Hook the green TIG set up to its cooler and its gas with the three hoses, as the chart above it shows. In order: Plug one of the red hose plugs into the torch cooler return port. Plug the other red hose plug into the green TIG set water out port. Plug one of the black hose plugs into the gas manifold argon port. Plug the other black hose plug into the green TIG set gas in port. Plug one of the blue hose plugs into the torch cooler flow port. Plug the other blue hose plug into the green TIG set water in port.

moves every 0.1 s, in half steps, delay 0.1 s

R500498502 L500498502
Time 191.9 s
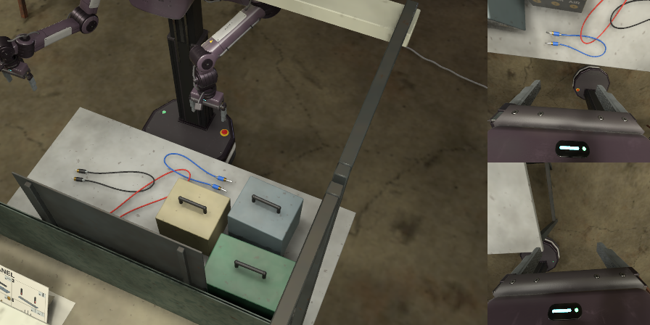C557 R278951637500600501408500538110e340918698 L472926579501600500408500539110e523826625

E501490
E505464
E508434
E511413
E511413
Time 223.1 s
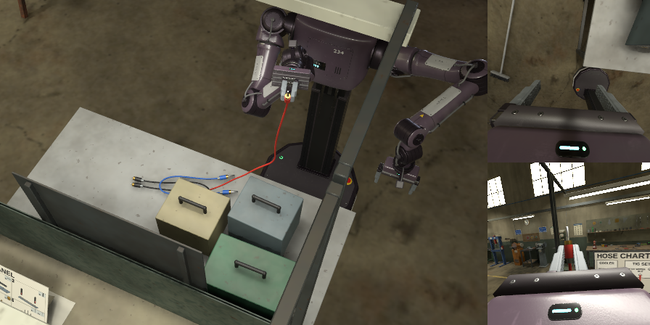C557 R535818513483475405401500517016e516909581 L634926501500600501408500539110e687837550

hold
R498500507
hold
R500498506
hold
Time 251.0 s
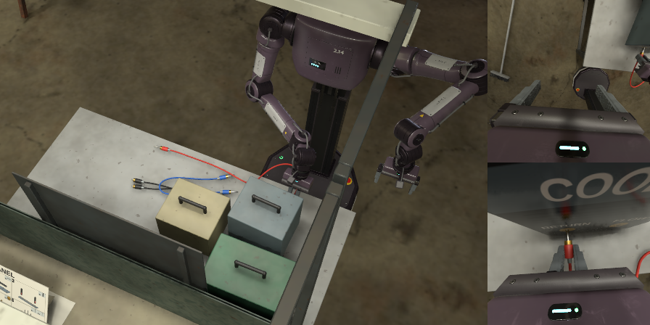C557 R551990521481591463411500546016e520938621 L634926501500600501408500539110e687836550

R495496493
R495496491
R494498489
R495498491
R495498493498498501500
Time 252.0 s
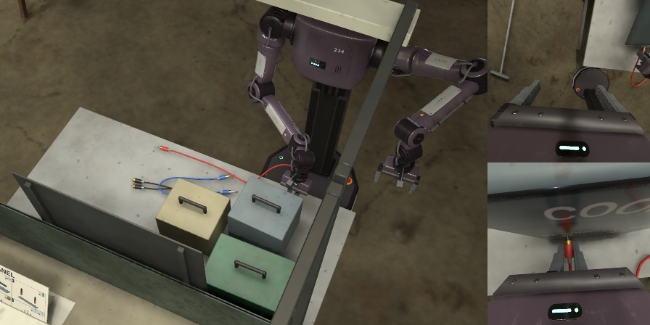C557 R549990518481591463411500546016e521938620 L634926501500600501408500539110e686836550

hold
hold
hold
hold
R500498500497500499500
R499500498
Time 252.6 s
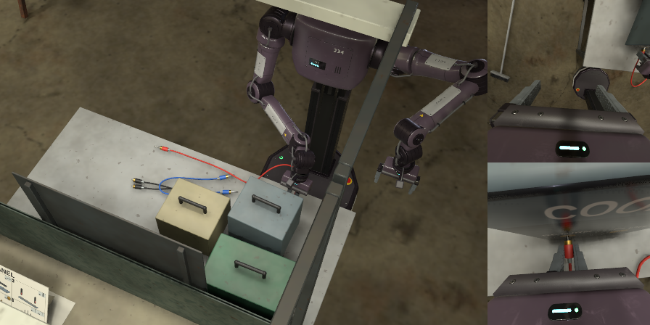C557 R549990518480591463411499546016e521938620 L634926501500600501408500539110e687836550

hold
R499498496
R496498495
hold
R495498493
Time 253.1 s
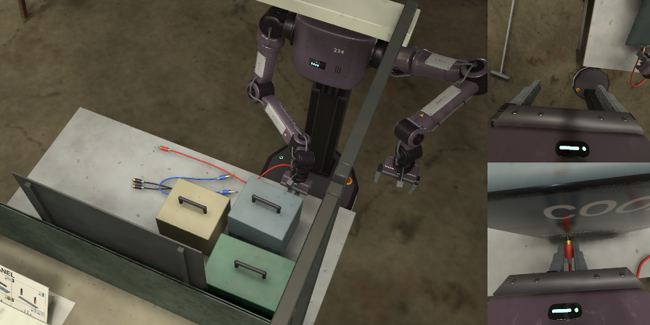C557 R550990518481591463411500546016e522938620 L634926501500600500408500539110e686836550

R495498491
R494498489
hold
R491500488
hold
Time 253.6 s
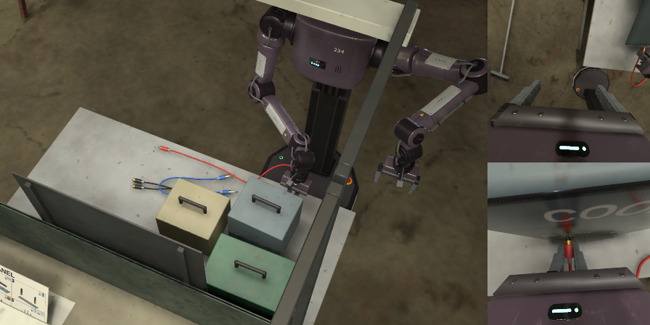C557 R549990518481591464411500546016e522938619 L634926501500600500408500539110e686836549

R493498492
R493498492
R493498492
R493498492
R492498490
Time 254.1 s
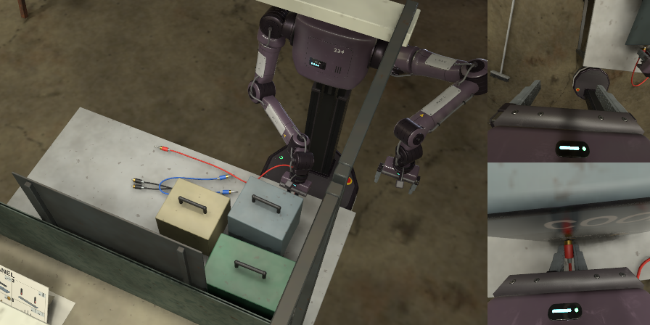C557 R549990517481591463411500546016e523938619 L634926501500600500408500539110e686836550

hold
R492498490
hold
R493498492
R493498492
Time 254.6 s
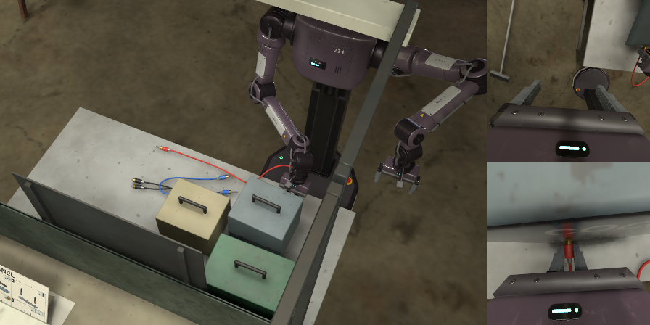C557 R548990516481591464411500546016e523938619 L634926501500600500408500539110e686836550

R492498490
R489498489
hold
hold
R493498492
R493498494
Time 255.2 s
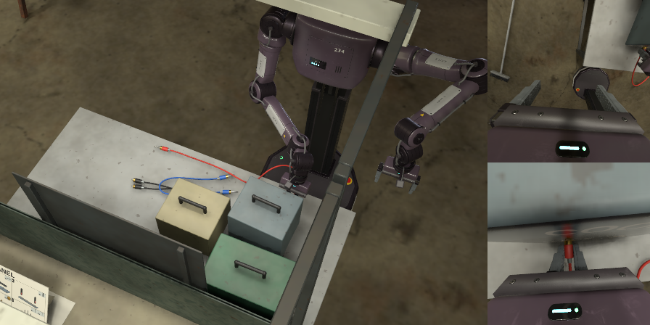C557 R548990516481591464411500546016e523938619 L634926501500600500408500539110e686836549

R494498496
R496498500
R496496501
R497496503
R498496505
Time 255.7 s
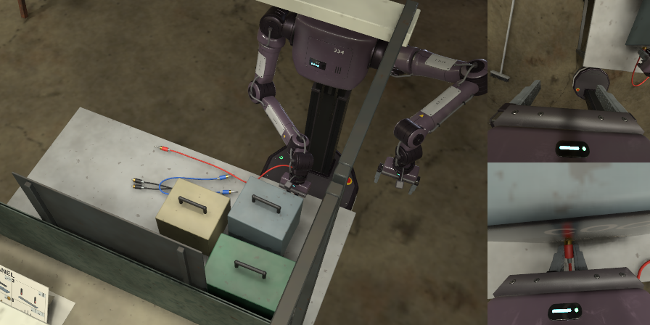C557 R548990516481591463411500546016e522938619 L634926501500600501408500539110e686836550

R500498506
hold
hold
R500496504500500500519
hold
R499496503
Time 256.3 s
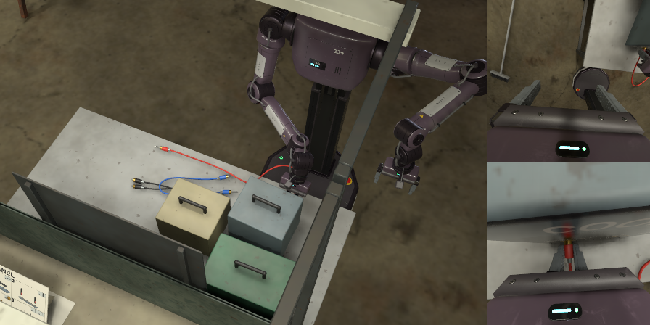C557 R548990516481591463411500546016e522938620 L634926501500600501408500539110e687837550

R500494506
R504482518
R511466530
R517446539
R515432539
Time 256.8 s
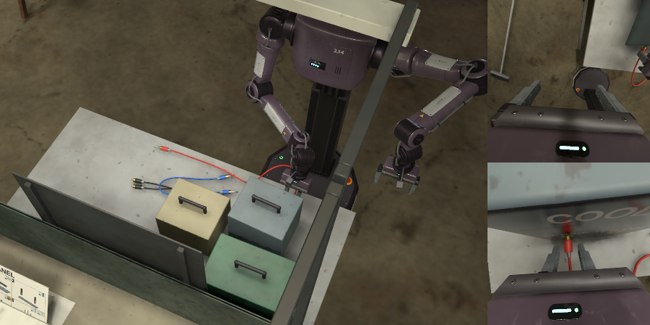C557 R550985521481591462411500546035e518938621 L634926501500600501408500539110e687837550

R505424526497498503500
R493420509493496505500
R475416507491494505500
R461416515491494505500
R446420520491494505500
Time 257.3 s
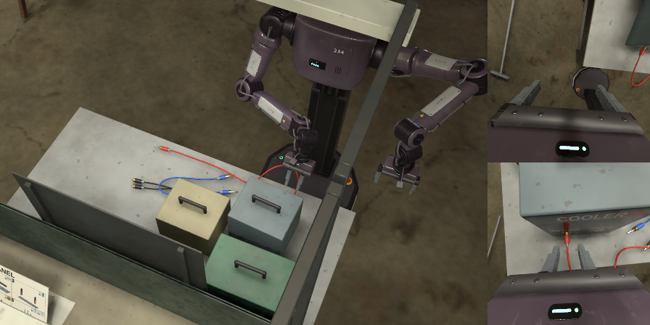C557 R548963525480588457410500543035e506934620 L634926501500600501408500539110e687836550

R436428522489494506500
R429438520489494506500
R426450515489494504500
R428462508
R430472503
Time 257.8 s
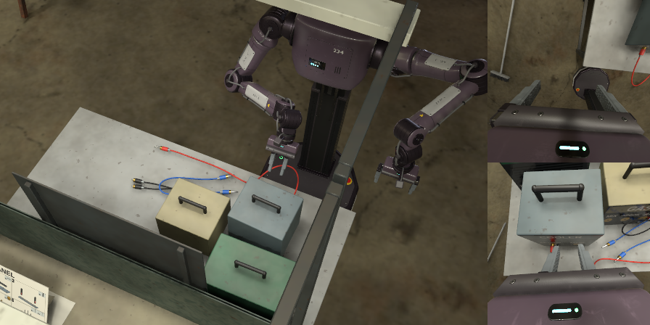C557 R530946530479582448407500537035e501934632 L634926501500600501408500539110e687837550

R426478498499500503500
R419480494
R410480493
R405480493
R404482495
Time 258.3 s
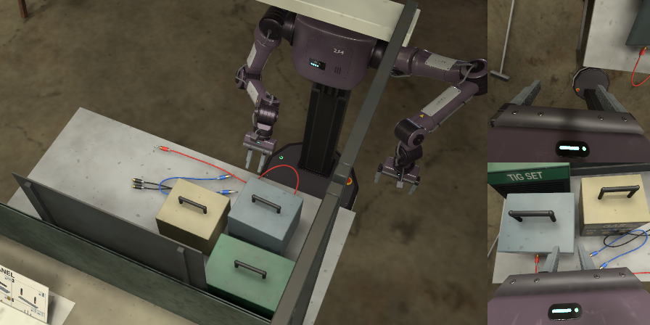C557 R508940528478582447407499537035e515940635 L634926501500600501408500539110e687837550

R406488501
R412494510
R415498519500502500500
R419500528502504499500
R423500535504506499500
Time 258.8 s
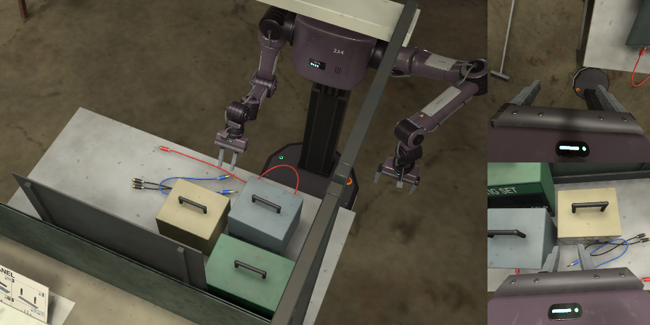C557 R483939530479582448407500538035e528941627 L634926501500600501408500539110e687837550

R422498538504506499500
R420496538504506499500
R422498538504506499500
R423502540504504499500
R424506541506504498500
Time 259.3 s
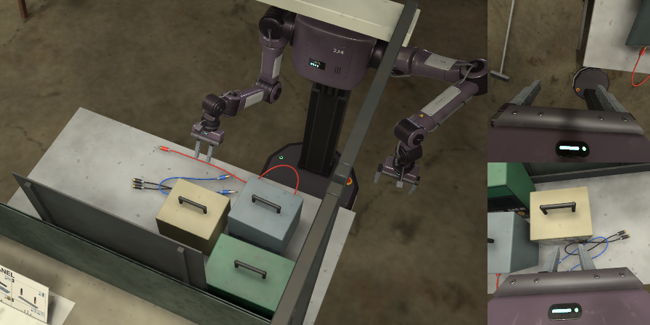C557 R462939539478585452409500542035e529939619 L634926501500600501408500539110e687837550

R429508544506506498500
R439508538
R455506528503504501500
R478504515
R494500507
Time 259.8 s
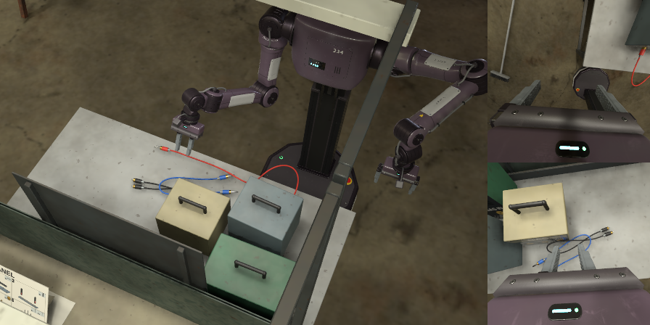C557 R446941548477587456411499545035e525937616 L634926501500600501408500539110e687837550

hold
hold
hold
hold
B500498500
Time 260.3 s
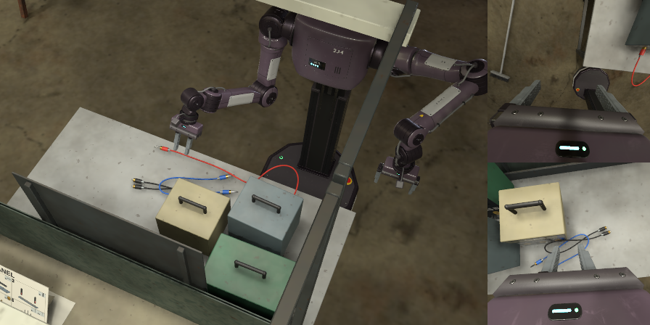C557 R446941548477587456411499545035e525937616 L634926501500600501408500539110e687837550

B500492500
B500483501
B500475501
B501467501
B501459501
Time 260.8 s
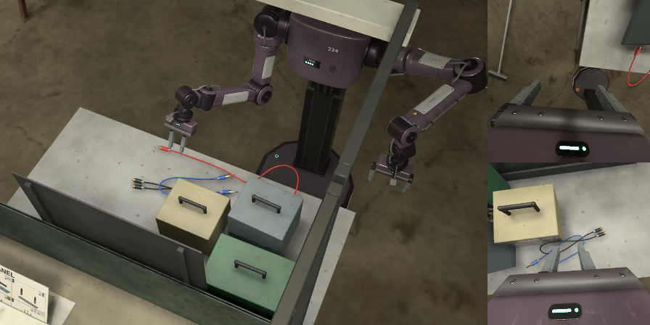C557 R437941551476587456411499545035e515937619 L625926505500600501408500539110e677836554

B501452502
B501447502
B501442502
B501438502
B501436503
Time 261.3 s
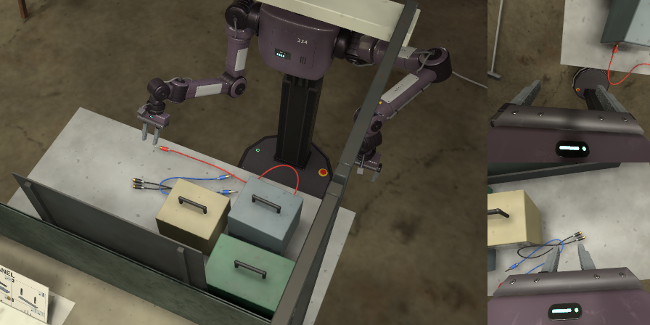C557 R409941561477587456410499545035e487937630 L598926516500600501408500538110e650837566

B501435503
B501436502
B501437502
B501438502
B501441502
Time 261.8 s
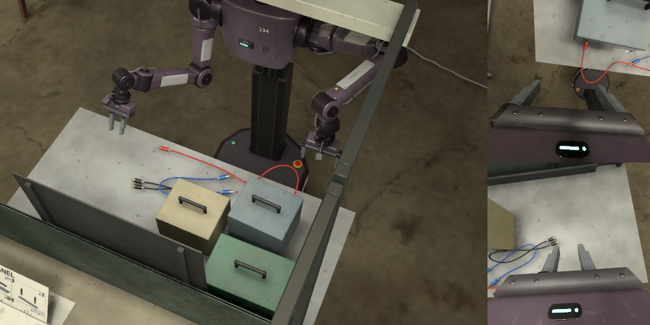C557 R377941573477587456410499544035e454937643 L566926530500600501407500538110e618837580

B501446502
B501452502
B501459502
B501466501
B501473501
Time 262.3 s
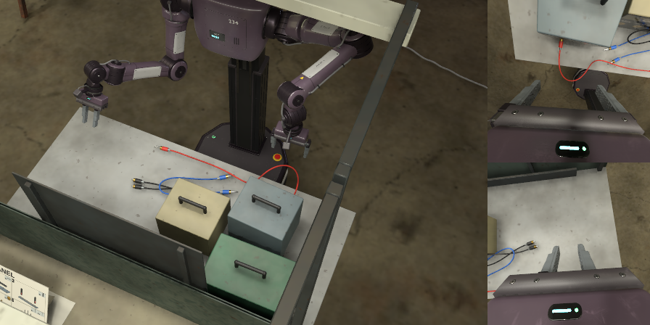C557 R353941581478587455410499543035e431937651 L542926539501600500407501537110e595837589

B500482501
B500491501
hold
hold
hold
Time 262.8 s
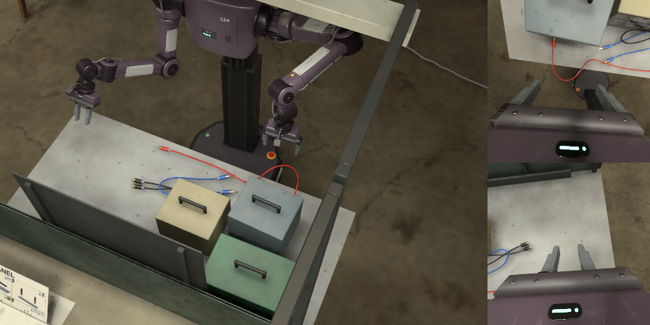C557 R349941582478587455410499543035e426937653 L539926541500600500407500537110e590837591

hold
hold
hold
hold
hold
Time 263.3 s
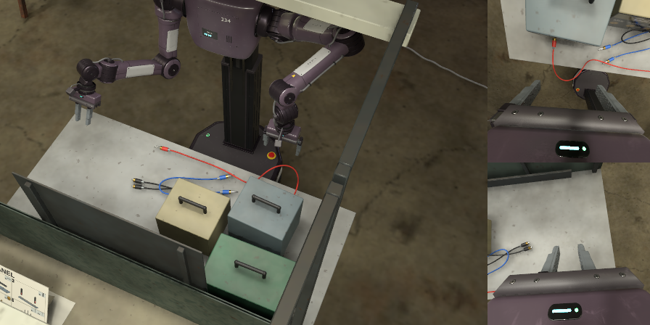C557 R349941582478587455410499543035e426937653 L539926541501600501407500537110e590837591

hold
hold
hold
L503498503
L507498502499498503500
L513498500499494503500
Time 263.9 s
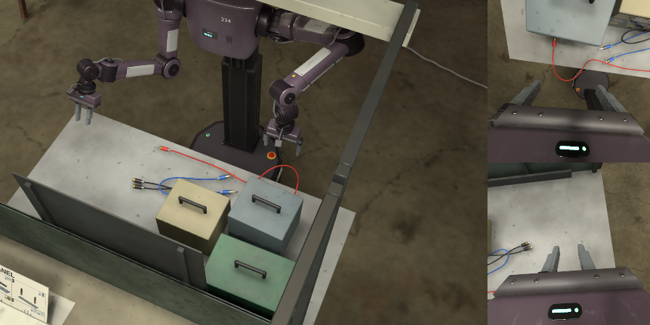C557 R349941582478587455410499543035e426937653 L539926540500600500407500537110e591837592

L517498500499494504500e510502509
L520498502498494505500
L522498501498492507500e518508517
L522500503499492509500
L520502504497492510500e522516520
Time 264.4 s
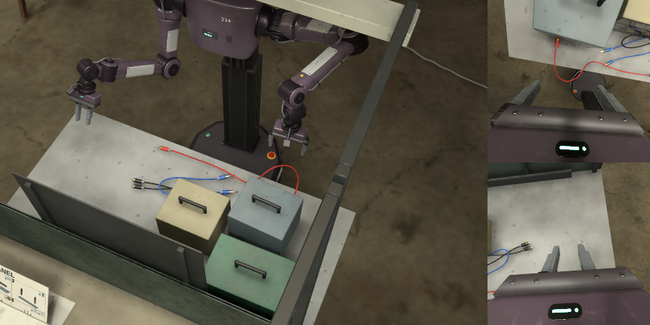C557 R349941582478587455410499543035e426937652 L544926540495600499405495530110e597841597

L518506504498490511500
L515510506498492513500e522524520
L509514508501492515500
L501516508499494515500e519534519
L493520511500494517500
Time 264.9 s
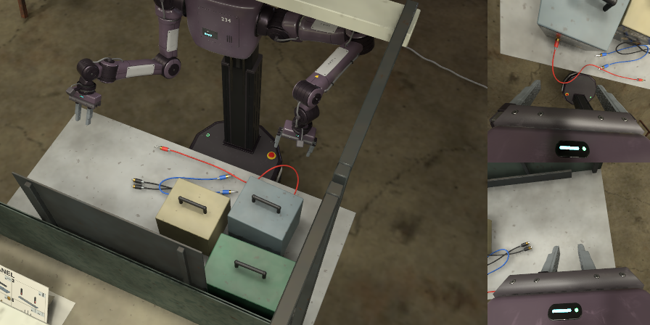C557 R350941582478587455410499543035e426937652 L548929540482598497404483523110e604850603

L480520511501496521500e517548513
L468522513501500521500
L456524515501502521500
Re497502499 L442524516501506523500e501562497
L429518516500510525500e497572492
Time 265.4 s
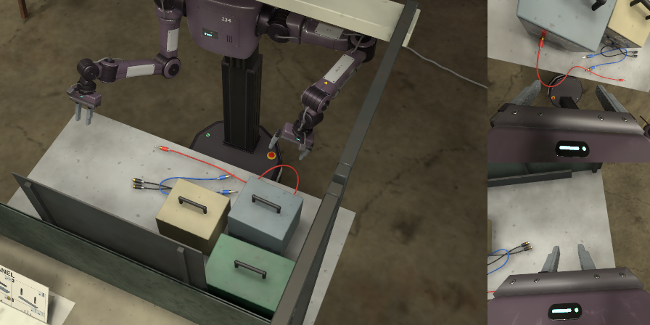C557 R350941582478587455410499543035e426937653 L539936542463593498409465522110e607865605

L417514518500512525500e490570482
L403508519500516523500e480566473
L391504522497520522500e471568464
L383494523494524521500e462560458
L379488529494528521500e453552450
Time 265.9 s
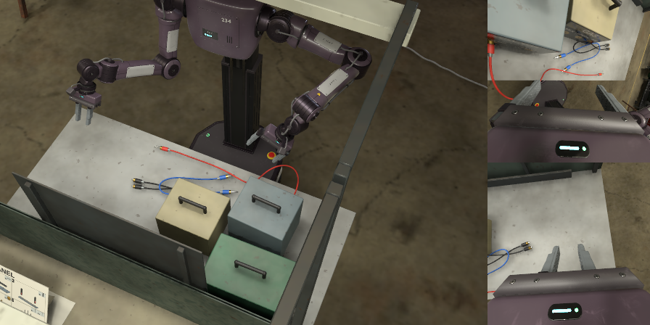C557 R350941582478587455410499543035e426937652 L514939546444582504424446535110e602882598

L376482534493530517500e447540444
L378478540493532515500e442530442
L382472545489534512500e438518441
L390470550486534509500e433506440
L398470554486536507500e429496442
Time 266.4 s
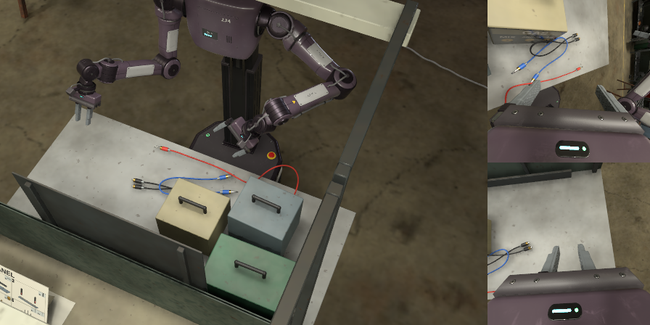C557 R349941582478587455410499543035e426937653 L480933556436575517447440560110e586889582

L408472557484536503500e428486444
L418476558481536500500e427474447
L430480556480534498500e429466453
L442484552480532496500e431458458
L451490548477532495500e433452464
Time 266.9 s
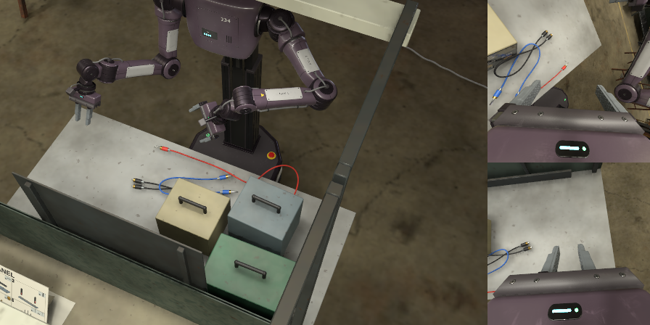C557 R349941582478587455410499543035e426937653 L456927570443578525472452583110e567881569

L462494545477530493500e435450471
L472498537478528491500e440446478
L481502530477526489500e442444484
L488506521477522489500e449446488
L493504515477520489500e453448493
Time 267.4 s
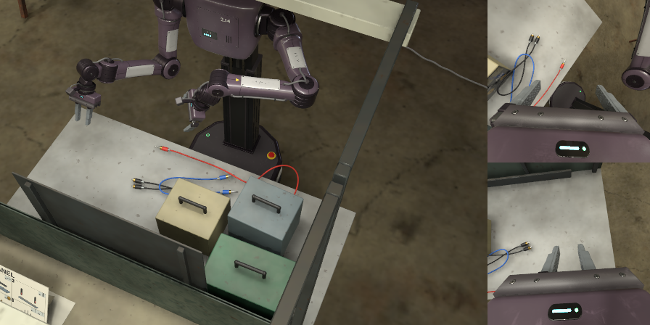C557 R349941582478587455410499543035e426938652 L447927580457588521493474596110e551866563

L498506511480518490500e457450498
L502508506480516490500e464454500
L504506501482512491500e467460503
L506504498484510491500e472464505
L507504496487510492500
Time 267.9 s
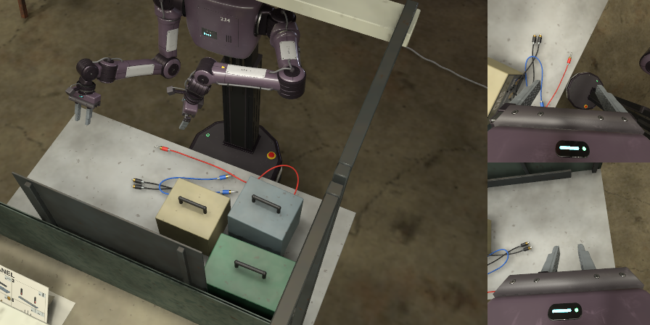C557 R349941582478587455410499543035e426937653 L447929582468594510506492599110e542854563

L507502496489508493500e480474505
L505500496490504495500
L506502500493502498500
L507502502497502499500
hold
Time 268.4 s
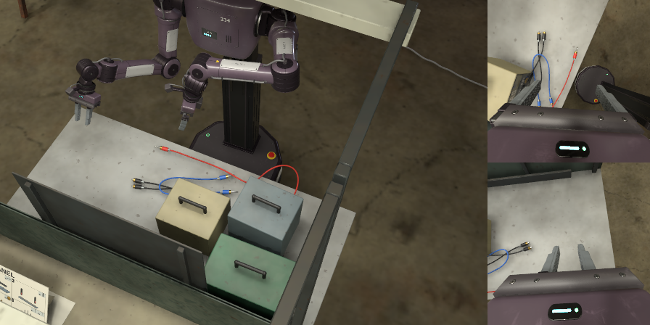C557 R349941582478587455410499543035e426937653 L448930580473596503512500599110e539850564

L502498499
hold
hold
hold
hold
L504498505
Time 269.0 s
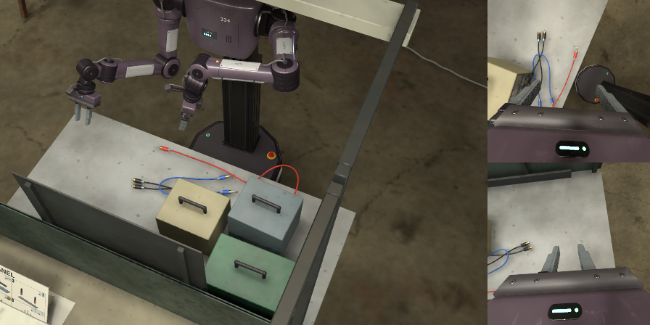C557 R349941582478587455410499543035e426937653 L448930580473596503512500599110e539850564

hold
L503498503
hold
hold
L496516506501502502492e492504501
L487538511501504502478
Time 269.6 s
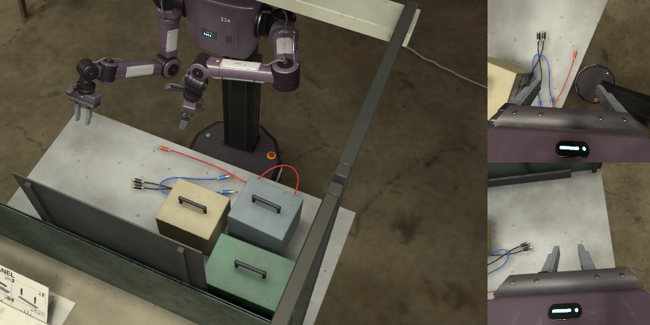C557 R349941582478587455410499543035e426937653 L447931581473596503512500599110e538850564

L481560513499508504500
L477576514500510506464
L474582515502510506500
L472580516500510506476e468546498
L472578516500508506500
